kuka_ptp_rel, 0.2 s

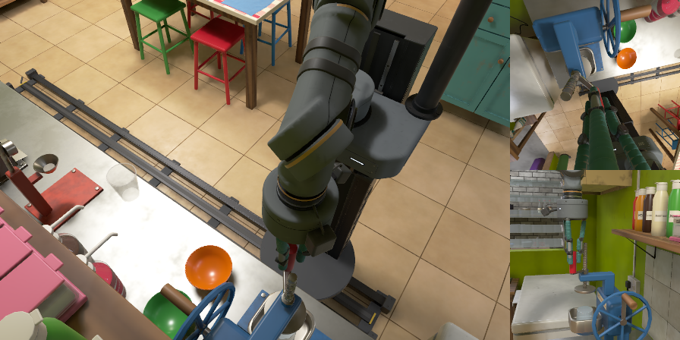R joints -10 -9 4 106 -24 83 -35, 487 120 1248, 0 0 -100, 50 -86 0, 24. Torso joints 930. Camera 746 231 1853, -49 -35 -80, -59 81 1

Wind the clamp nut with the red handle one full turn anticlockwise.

PTP_REL {A1 2.15, A2 0.69, A3 3.62, A4 -4.66, A5 -0.52, A6 1.31, A7 -3.33}
GRIP(22.7)
